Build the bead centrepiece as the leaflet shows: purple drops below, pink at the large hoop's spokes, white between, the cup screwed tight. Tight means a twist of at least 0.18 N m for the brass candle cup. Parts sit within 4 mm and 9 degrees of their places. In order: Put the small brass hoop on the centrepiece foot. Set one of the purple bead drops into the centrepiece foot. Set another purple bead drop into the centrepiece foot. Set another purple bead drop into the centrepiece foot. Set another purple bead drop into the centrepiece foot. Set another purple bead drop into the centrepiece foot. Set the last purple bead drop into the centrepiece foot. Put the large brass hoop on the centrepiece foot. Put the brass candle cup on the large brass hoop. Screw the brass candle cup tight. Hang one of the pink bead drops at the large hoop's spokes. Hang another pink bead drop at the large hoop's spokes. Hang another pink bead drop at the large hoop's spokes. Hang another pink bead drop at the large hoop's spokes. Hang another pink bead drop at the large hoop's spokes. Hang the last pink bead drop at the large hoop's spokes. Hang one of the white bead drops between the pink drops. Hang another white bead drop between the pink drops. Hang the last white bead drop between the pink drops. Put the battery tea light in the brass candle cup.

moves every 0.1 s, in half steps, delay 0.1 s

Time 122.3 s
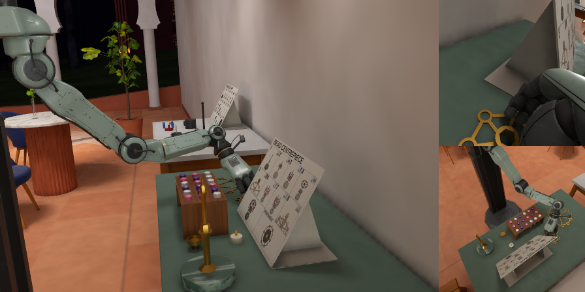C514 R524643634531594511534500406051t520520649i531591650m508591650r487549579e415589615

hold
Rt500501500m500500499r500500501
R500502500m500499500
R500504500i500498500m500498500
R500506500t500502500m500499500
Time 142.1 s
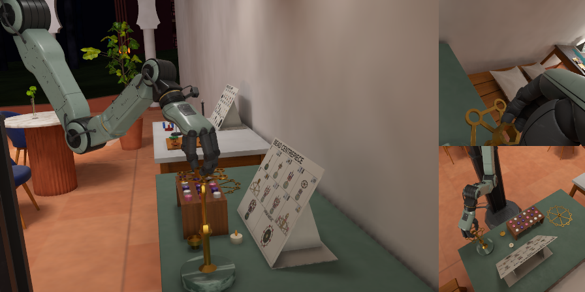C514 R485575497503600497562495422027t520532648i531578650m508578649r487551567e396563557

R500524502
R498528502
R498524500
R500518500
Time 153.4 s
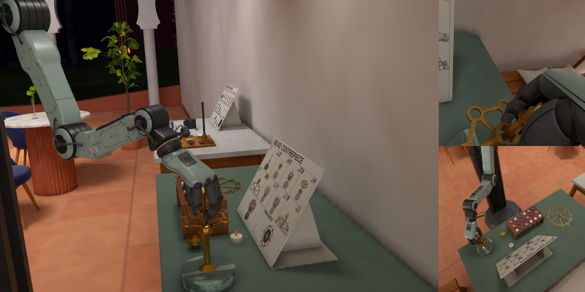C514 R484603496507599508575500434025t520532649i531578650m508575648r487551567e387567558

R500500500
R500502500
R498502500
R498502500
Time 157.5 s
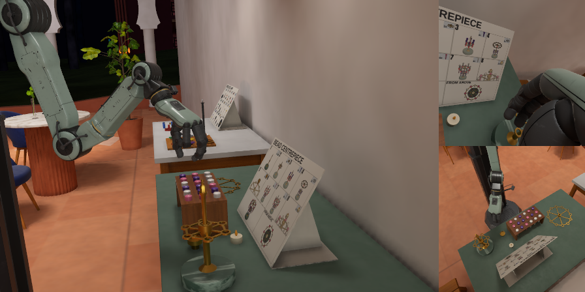C514 R473579548501600499581499441045t520524649i530588650m508589650r487549580e378573577

R486528577
R486532577502498500500i500499500m500499500
R486534575t500504500r500500499
R485536573500498502500t499501500r500499500
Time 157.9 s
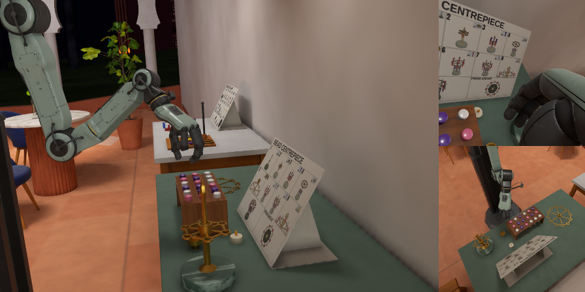C514 R469585565501600500581499442045t520524649i530588650m508588650r487549580e369575582

R487542571
R488548567r500500501
R491546556t500499500
R495540543
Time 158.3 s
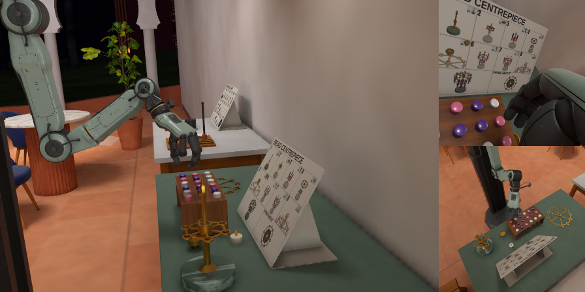C514 R466595581500600499582499442043t519525649i530587650m508588650r487548580e363576584

R496530529
R499520516
R499508508
hold
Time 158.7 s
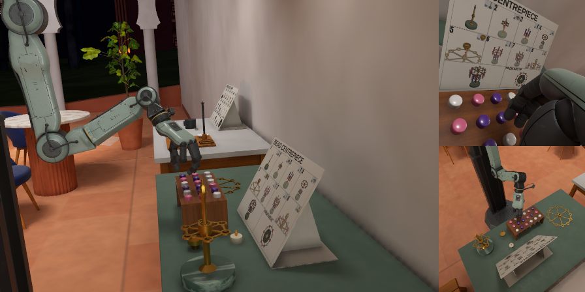C514 R466602588500600499582500443043t519525649i530587650m508588650r487548580e360576584

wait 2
Rt500499500i500502501m500499500
Rt500491502i498511503m499490496
Rt500481502i495520502m498475476
Rt500471500i493526499m499468454
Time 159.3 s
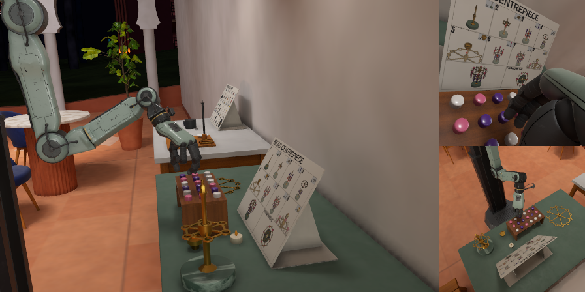C514 R465602589500600500582500443047t519522649i530592651m508584649r487548580e360576584

Rt501476498i493522497m501479450
Rt500482497i494514497
Ri496508498m501498490
Rt500496499m500500496
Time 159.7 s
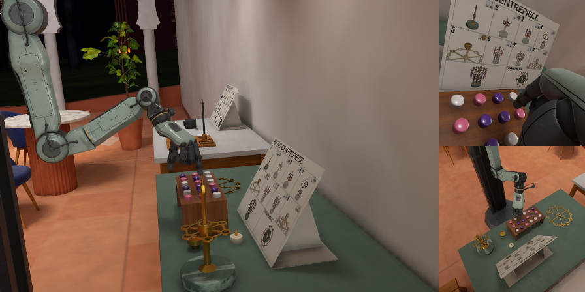C514 R465602589500600500582500443077t520491649i521622650m507553593r487548580e360576584

Rm500500498
Rt500501500i500501500
R500502498
Rt500504501i500496501
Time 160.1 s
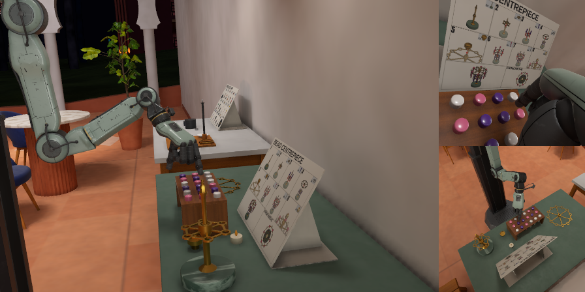C514 R465602589500600500582500443080t519488648i519624649m508552590r487548580e360576584

hold
R500502498t500506501i500494501
R499504496t500506500i500494500
R499504496t500508500i500492500
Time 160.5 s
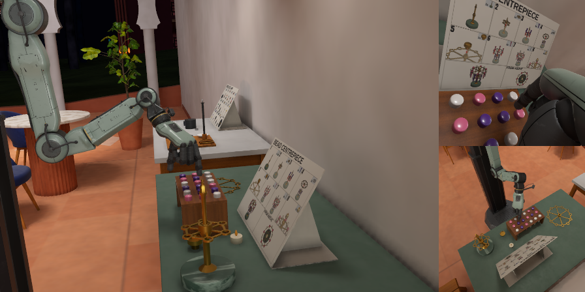C514 R465602588500600500582500443072t520494649i520617650m508552590r487548580e360576584

R500504498t500504500i500495500
R500506500t500505500i500494500
R500508498t500507500i500495500
R500508498t500510500i500493500
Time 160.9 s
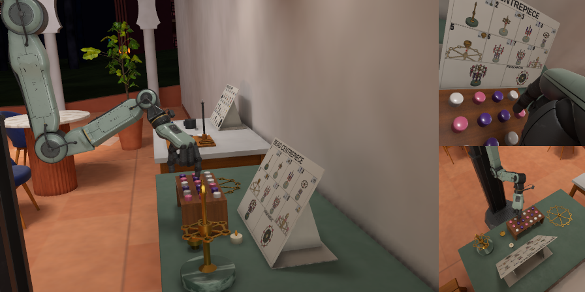C514 R465604588500600500582500443060t520501649i520609650m508552590r487548580e359576584

R500508500t500511500i500492500
R500512500t500511500i500490500
R502518500t500510500i500489500
R502522500t500510500i500489500
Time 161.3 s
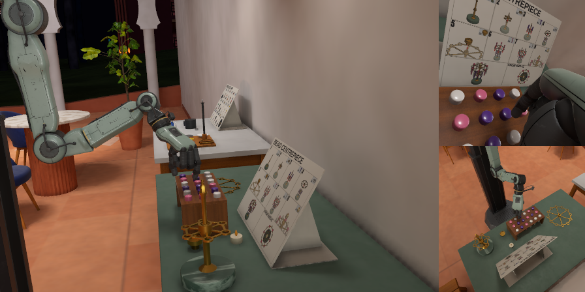C514 R465606588500600500582500443041t520515649i520598650m508552590r487548580e358576583

R500522500t500509500i500495500
R498520500t500507500i500495500
R498514500t500502500i500495500
R498508500t500499500i500499500
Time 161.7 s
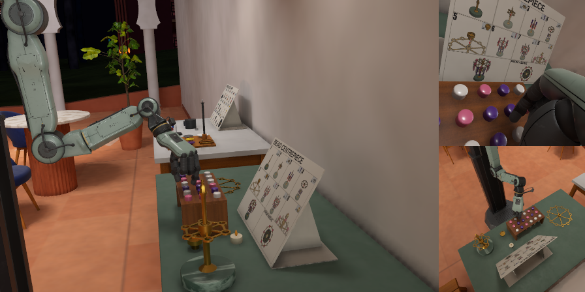C514 R465611588500600500582500443026t519525649i520589650m508552590r487548580e357576583

Rt501507499i501492499m500500498r500500498
R500500500t500501500i500498500m500501500r500500499
Rt500504499i500496499
Rt499498500i499501500m500500501r500500501
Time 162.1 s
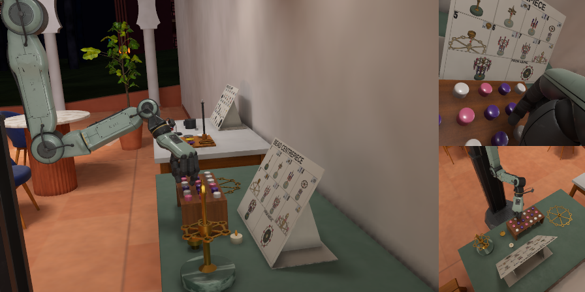C514 R465611588500600500582500443022t520528648i520585650m508553589r487548579e356576583

R500500500
R500504500t500499501
R500510500
R500514500t500505499i500496499m500500499r500500499
R500516500t500502499i500500501m500500501r499500500
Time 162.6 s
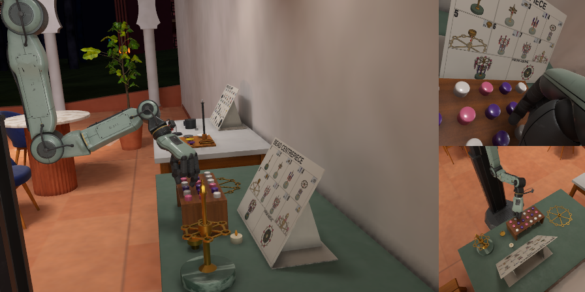C514 R465613588500600500582500443022t519527649i520585650m508552589r487548580e356576583

R500518500t500503499i500499500m500500501r499500500
R500516500t500506499i500496499m500500498r500500498
R500510500t500499501i500498500m500501500r501500500
Rt500502500i500495500m500500499r501500499
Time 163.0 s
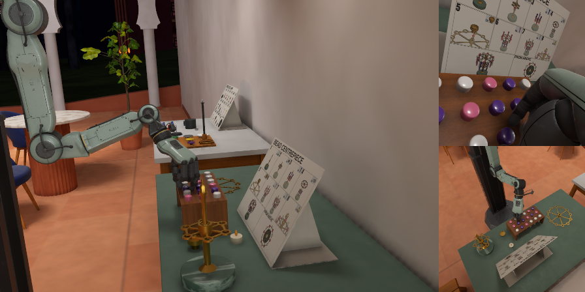C514 R465616588500600500582500443015t520533648i520582649m508552588r486548579e355576583

Rt500496501i500501501m500500501r500500501
Ri500502500m500500501
Ri500504500
R500502500t500499500i499503500
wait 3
R500502498t500502500i500500501
Rt500505500i500496500
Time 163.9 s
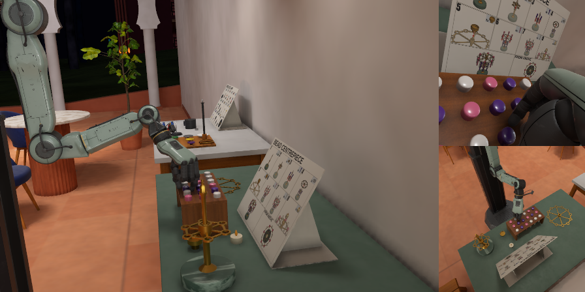C514 R465617588500600500582500443019t519529649i520583650m508553590r486548579e355576583

Rt500509500i501493500
Rt500507500i501494500
Ri501495500
Rt500504500i501494500
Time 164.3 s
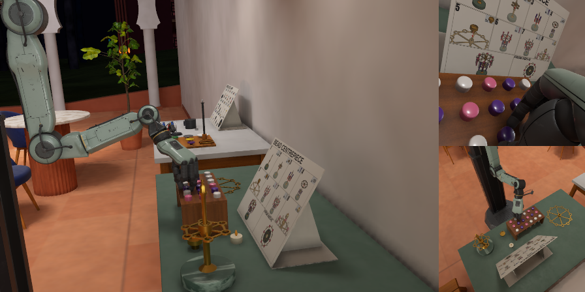C514 R465616587501600500582499443009t520537649i521579650m508553590r486548579e355576583

Rt500500499i500498500
Rt500503499i500495499m500500499r500500499
R500500502t501507498i501492497m500499496r500500496
R500496502
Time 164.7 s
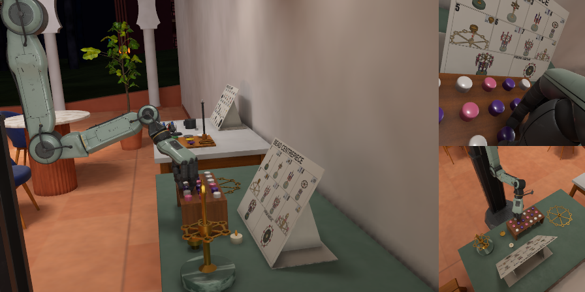C514 R465616587501600500582499443007t520538648i521576651m508553589r486548579e355576583

R500488500t500508498i501493498m500500496r500500496
R500480500m500500496r500500497
R502472500m500500496r500500497
R502468502m500500496r500501497
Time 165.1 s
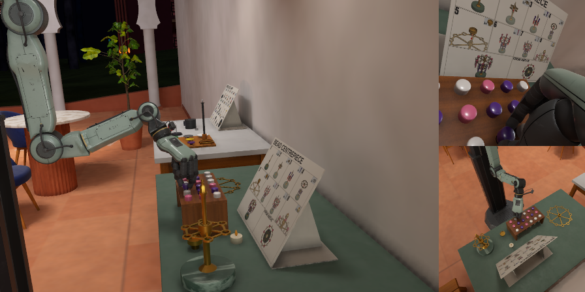C514 R465613587500600500582500443006t519538648i521575650m508552583r486548574e356576583

R500472500
R498478500t501507498m500500496r500501497
R500484500
R500490500m500501497r500501497
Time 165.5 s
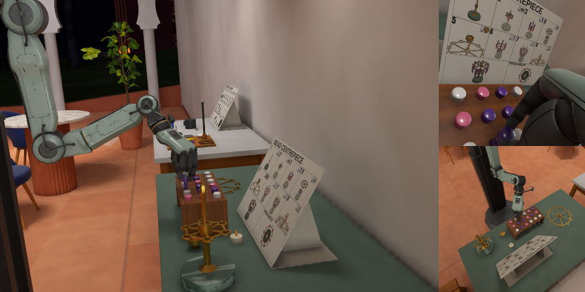C514 R465608588500600500582500443006t519539648i521576650m508552579r486550570e357576583

hold
hold
Rm500501499r500501499
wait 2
R500494500
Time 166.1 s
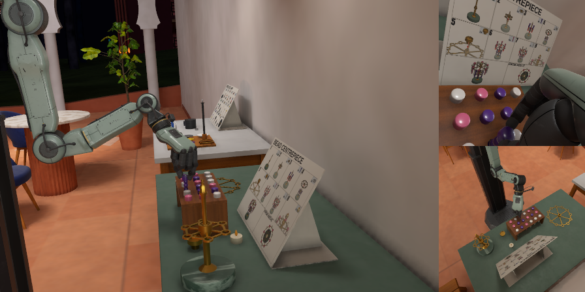C514 R465607588500600500582500443007t519539648i521576650m508554576r486551567e358576583

R500486500
R500472500
R500460500
R500448500
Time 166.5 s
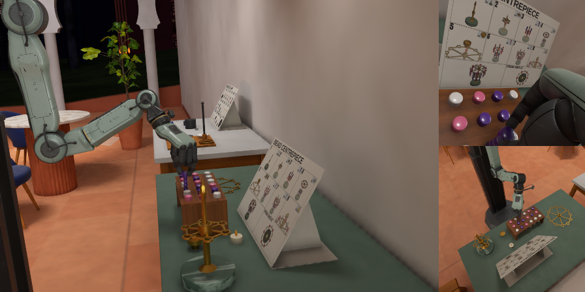C514 R465602588500600500582500443007t519539648i521576650m508554576r486551567e359576584

R500444498
R498450490
R499460484500502500500
R500474486
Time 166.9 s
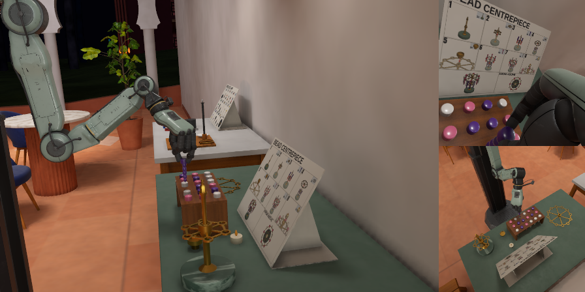C514 R465591586501600500582500442007t519539648i521576650m508554576r486551567e363576585

R500484490500502500500
hold
hold
hold
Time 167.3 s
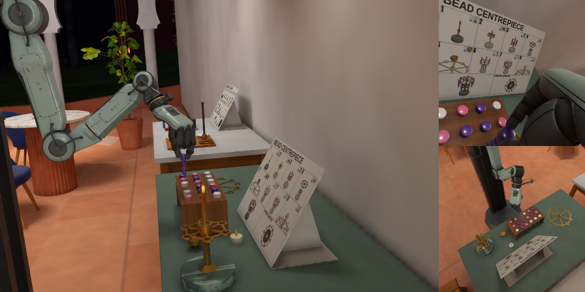C514 R465588584501600500581499441007t519539648i521576650m508554576r486551567e365576585

R501496492
R503494481
R505490465500502500500
R504486449
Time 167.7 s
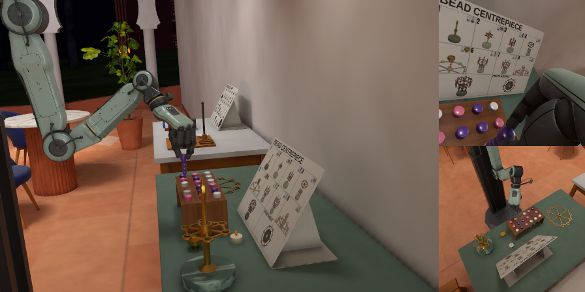C514 R466587581501600500581500441007t519539648i521576650m508554576r486551567e366575584

R506480434500504500500
R506478424
R506476422500504500500
R506476420498504500500
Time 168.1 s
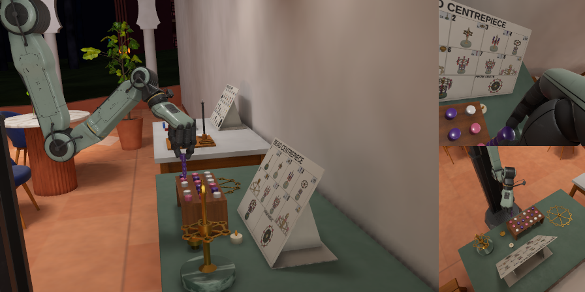C514 R467583566501600501580500439007t519539648i521576650m508554576r486551567e369575582

R506480420498504500500
R508482420500504500500
R506486420498504500500t502507499
R503488418498504500500
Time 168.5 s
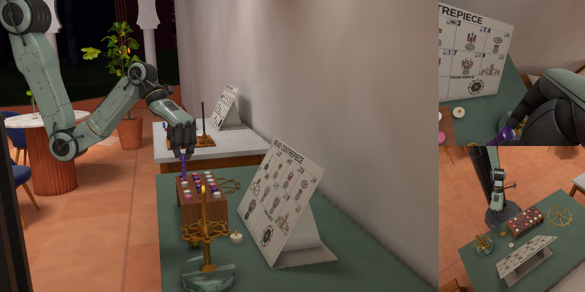C514 R469578548500600501578500437007t519539648i521576650m508554576r486551567e375574578

R503490418498504500500
R505492418498504498500
R508496420500504498500
R508496422500504500500
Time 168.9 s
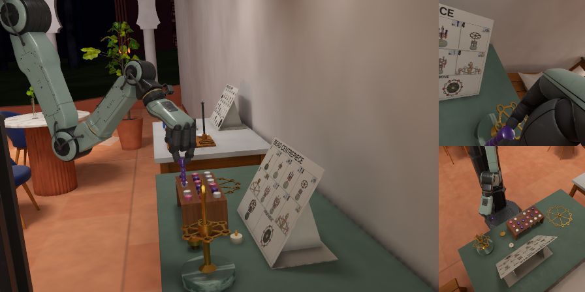C514 R470577530500600501576500435007t520539649i521576650m508554576r486551567e380572572

R506498420498504500500
R505502418498506498500
R507502418
R509500418498504500500
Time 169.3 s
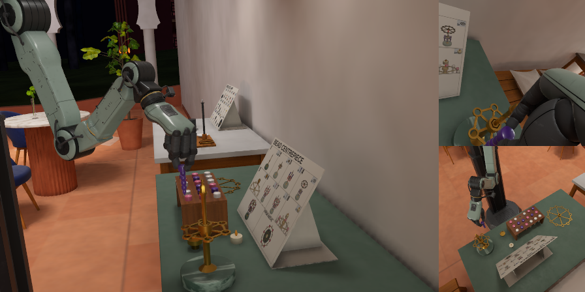C514 R471577512500600501574500433007t520539649i521576650m508554576r486551567e384570565

R509500418498504500500
R510506420
R509524432500502498500
R506544450
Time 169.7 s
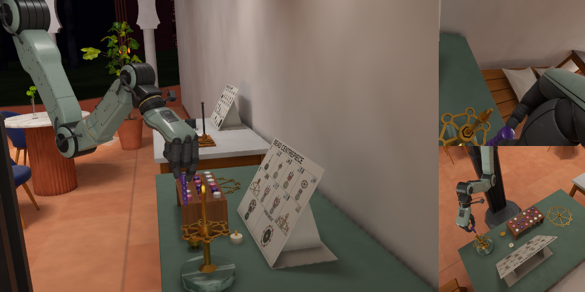C514 R473578493500600501573501431007t520539649i521576650m508554576r486551567e389566556

R504556475
R501556494
R500542502
R498524502
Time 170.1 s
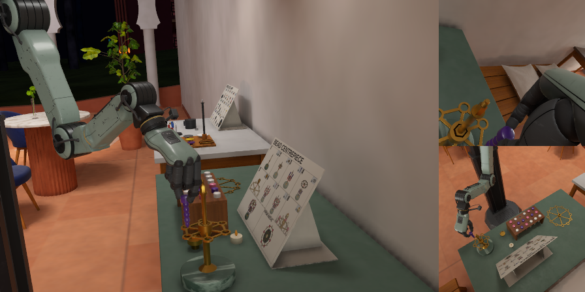C514 R474590488500600501572501431007t520539649i521576650m508554576r486551567e388566554

R498512502
hold
hold
hold
R498502502
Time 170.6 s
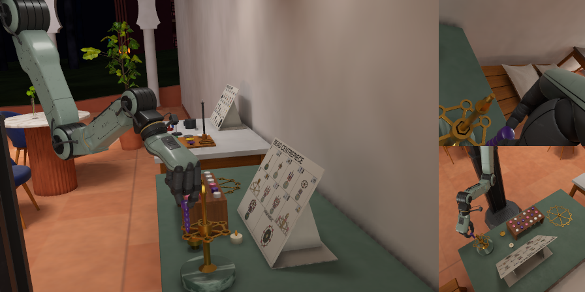C514 R474592488501600500572500431007t520539649i521576650m508554576r486551567e386567556

R496506503t500507498
R496512503
R496516503
R498522502
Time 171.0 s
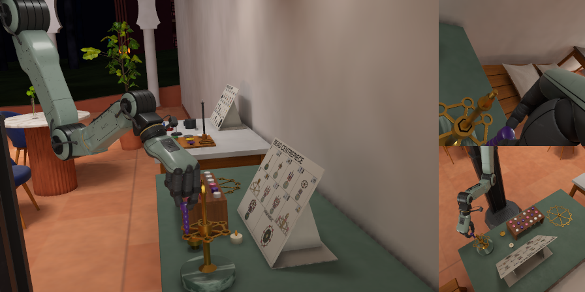C514 R473594489501600500572500431007t520539649i521576650m508554576r486551567e385568556

R502526502
R500528500
R500530500
R500528500
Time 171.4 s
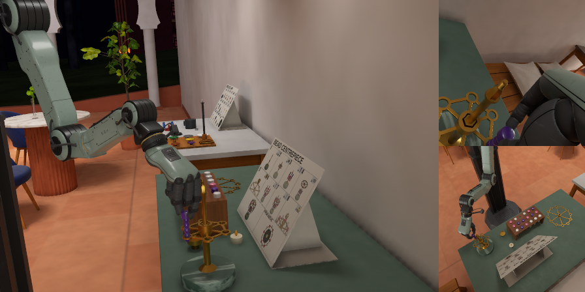C514 R473600489500600501572500431007t520539649i521576650m508554576r486551567e384568557

R500528500
R502528498
R502528498
R502524498
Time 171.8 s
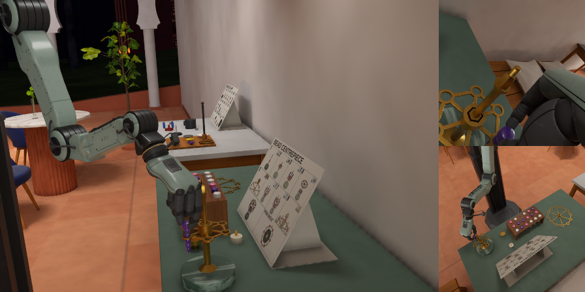C514 R474606489501600501572500431007t520539649i521576650m508554576r486551567e383569558

R500520498
R500514500
R500510500
hold
